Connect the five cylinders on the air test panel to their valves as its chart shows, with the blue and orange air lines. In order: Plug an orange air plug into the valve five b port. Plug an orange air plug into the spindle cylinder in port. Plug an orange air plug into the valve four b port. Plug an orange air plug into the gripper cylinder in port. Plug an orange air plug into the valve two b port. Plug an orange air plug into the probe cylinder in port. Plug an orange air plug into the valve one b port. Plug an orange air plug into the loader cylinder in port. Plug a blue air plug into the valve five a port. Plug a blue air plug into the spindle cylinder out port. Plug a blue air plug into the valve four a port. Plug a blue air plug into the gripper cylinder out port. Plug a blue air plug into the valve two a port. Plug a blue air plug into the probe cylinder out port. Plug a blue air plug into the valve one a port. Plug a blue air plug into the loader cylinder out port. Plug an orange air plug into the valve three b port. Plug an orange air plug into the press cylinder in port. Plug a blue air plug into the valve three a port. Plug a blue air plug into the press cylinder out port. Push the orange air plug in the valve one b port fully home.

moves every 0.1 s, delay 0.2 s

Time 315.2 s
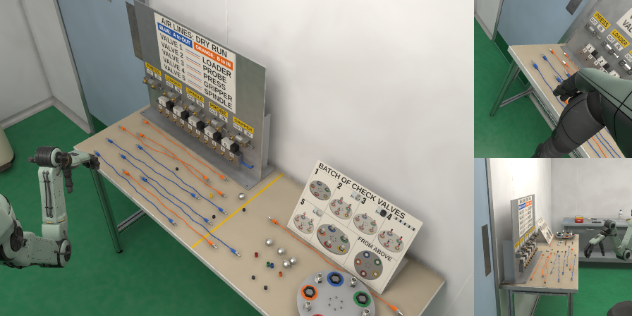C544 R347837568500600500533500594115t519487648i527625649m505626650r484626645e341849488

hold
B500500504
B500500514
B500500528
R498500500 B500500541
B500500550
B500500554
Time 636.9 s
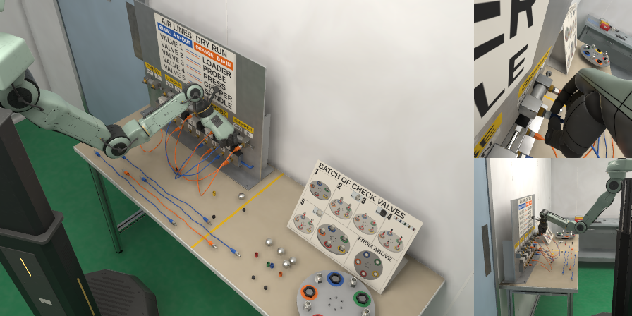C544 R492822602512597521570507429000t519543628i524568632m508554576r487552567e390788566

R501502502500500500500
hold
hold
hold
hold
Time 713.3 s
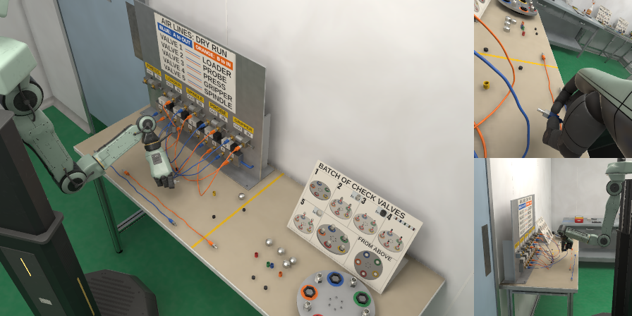C544 R435848571516599504524500403000t522542628i524568630m508554576r487552568e350807543

hold
hold
Rt502508497
R500497500500499500500
R500492500500496500500
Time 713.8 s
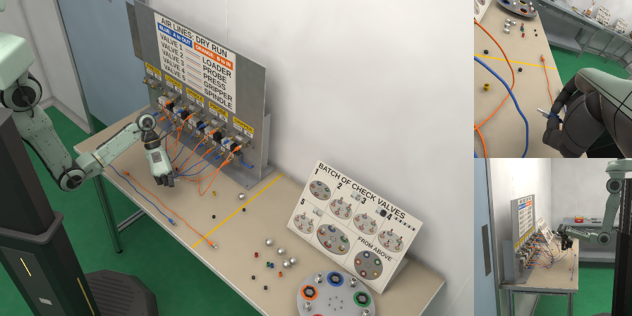C544 R435848571516599504524500403000t522542628i524568631m508554576r487552568e350806543

R499487503500493500500
R496485510501490500500
R492485519501487499500
R487485530501484499500
R485485538501483500500t502508496
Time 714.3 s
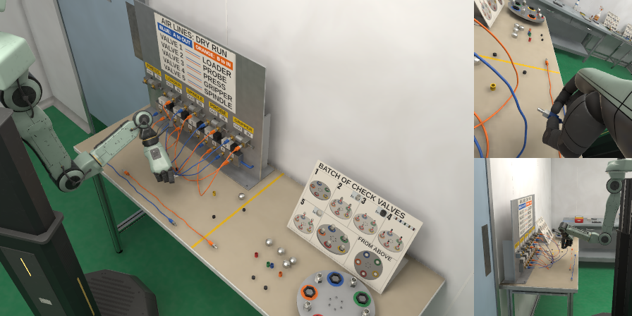C544 R434842575516599507536501407000t522542628i524568631m508554576r487552568e347807542

R483485542501482500500t503510495i502490494
R483484543501482500500t503512494i502489493
R482484544502482501500t503514493i503487492
R482484545502483501500t503516492i503485491
R482483545502484501500t503518491i503484490
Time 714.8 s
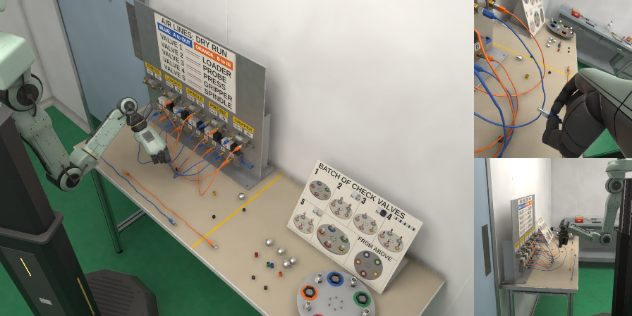C544 R425833596513598513565501424000t523542628i524568630m508554576r487552568e347807545

R482483546502485501500i502483489
R482484546502485501500
R482484545502485501500
R482484545502486501500
R482484545502488501500
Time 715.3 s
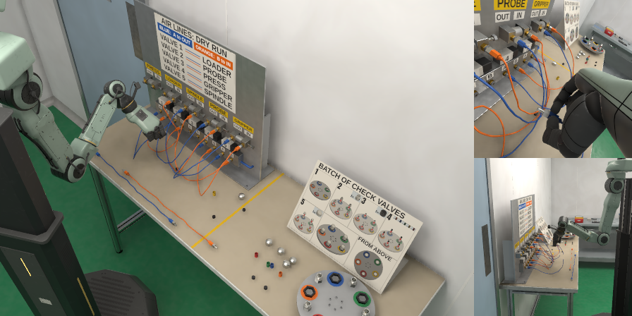C544 R415825621508598518584503446000t522543629i524568631m508554576r487552568e349805555

R482485545502490501500
R483485546502492501500
R484487547502494501500
R487490546
R495498541502505501500
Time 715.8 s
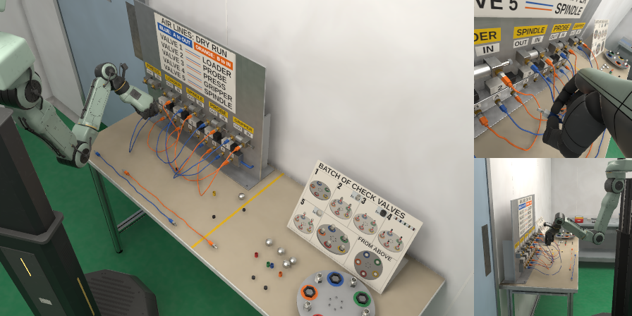C544 R405816647503598521593505464000t522543629i524568630m508554576r487552568e350800571

R504505535502513501500
R512511526501517500500
R515513519501517500500
R514512514502515500500
R511509511501512500500
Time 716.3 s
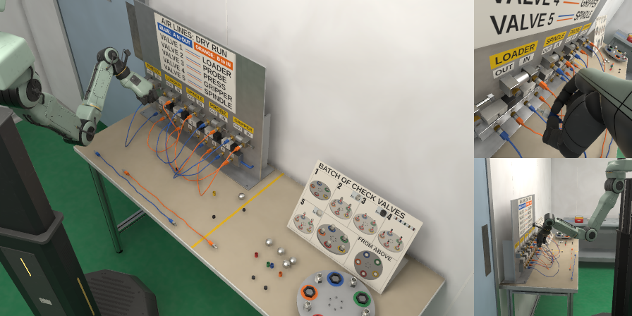C544 R405818666506597522585506447000t522543629i524568631m508554576r487552568e354790589

R507506507500509500500
R504504505501506500500
R502502502t504517490i503484490
Rt504513493i503488493m500500499r500500499
Rt503509495i501492495m500500498r499500498
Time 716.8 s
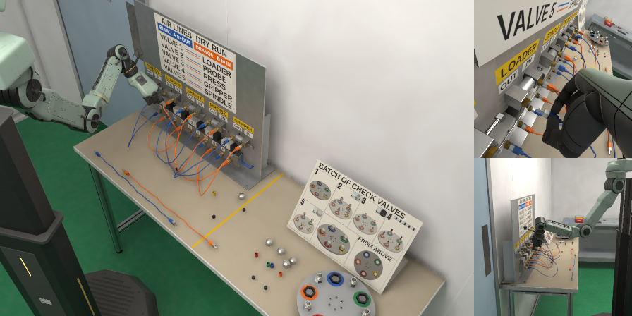C544 R410822671510597522574507433000t522543629i524568631m508554576r487552568e356785596

Rt502507496m500500499r500500499
hold
Ri501493496m500500501
hold
R501500501
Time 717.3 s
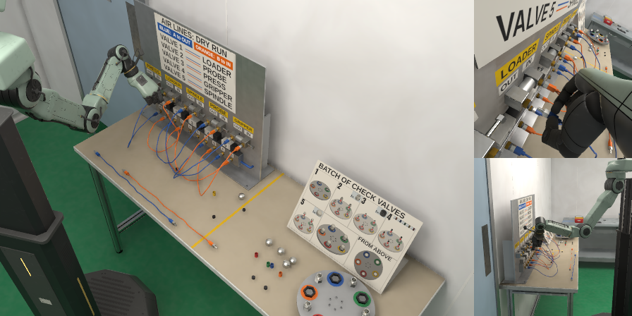C544 R410822671510597522574507433000t523542628i525568630m508554575r487552566e356785595

R502500503499498501500
R504499504498497501500
R505499504498497501500
R504499504499497501500
R503500504
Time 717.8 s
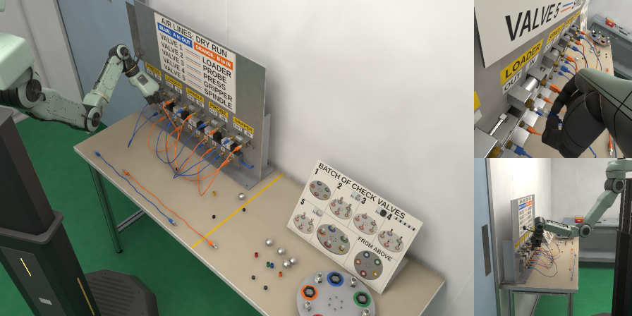C544 R411822672509598520576507435000t524542628i524568630m508554575r487552567e357784597

R503500503
R503499503
R502499503
Rt502508496r500500501
Rt502510495i502491495
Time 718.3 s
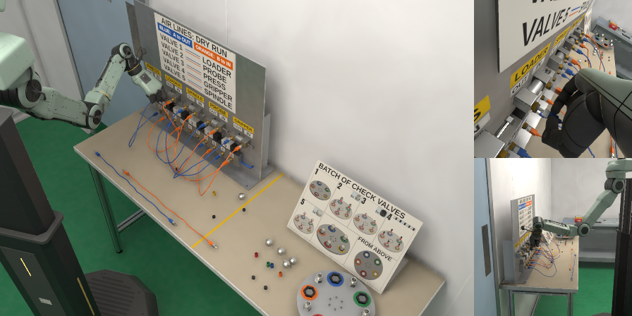C544 R413822674507598520577507436000t524542628i524568630m508554575r487552567e358782598

Rt502512494i502489494
Rt503515492i503487492
R502500503500500499500t503517491i503485491
R503501504501500499500t503518491i503483490
R504499507i502482489
R504498507501499499500
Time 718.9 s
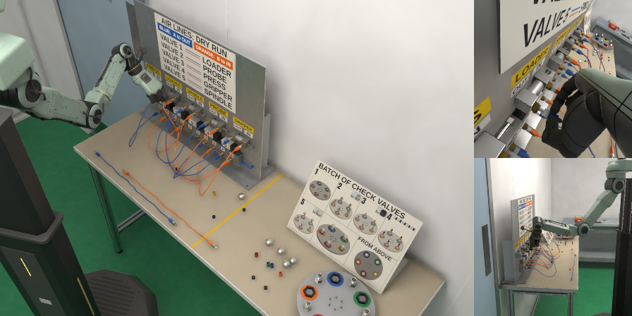C544 R414822674508598520577507436000t524543628i527568631m508554575r487552567e359782598

R505499508i503483489
R505500508
R506499508
R506500509
R506499509
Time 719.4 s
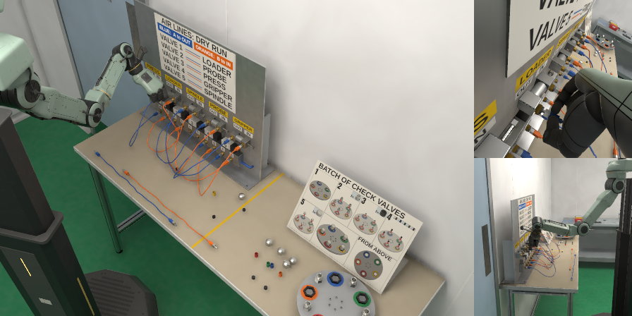C544 R415822676509597521577507437000t522543629i524568631m508554575r487552567e359781600

R506499509t503517490
R508499511
R509499512
hold
hold
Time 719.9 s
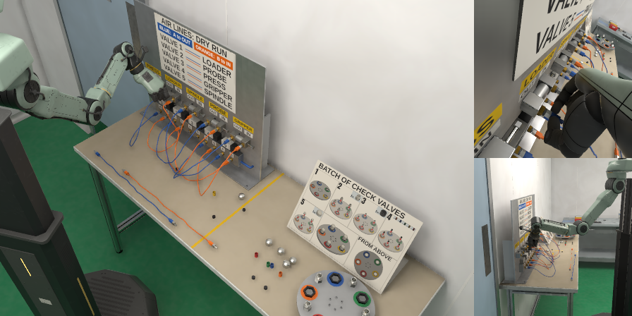C544 R416822677509597521577506436000t520543628i524569631m508554575r487552567e360779601

R501501502500500500500
hold
hold
hold
hold
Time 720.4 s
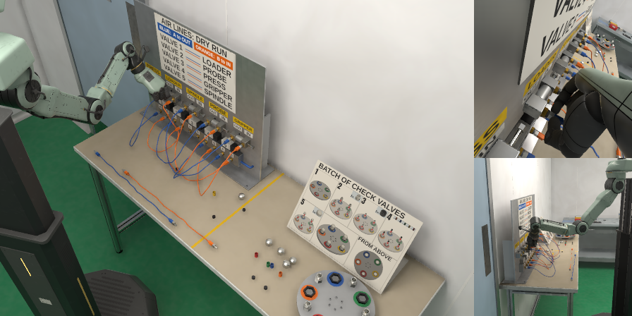C544 R416822678509597521576506436000t520543628i524568631m508554575r487552567e360780601

hold
R500500501
R499500500
R499500500500499500500
hold
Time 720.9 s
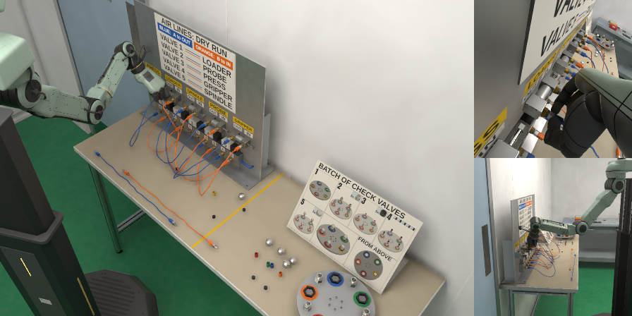C544 R416822677509597521577507436000t520543628i524568631m508554575r487552567e360780601

hold
Rt502509495i502491495
Rt499500500i500499500
Rt500499500i500501500
Rt500499500
Rt500499500i500501500
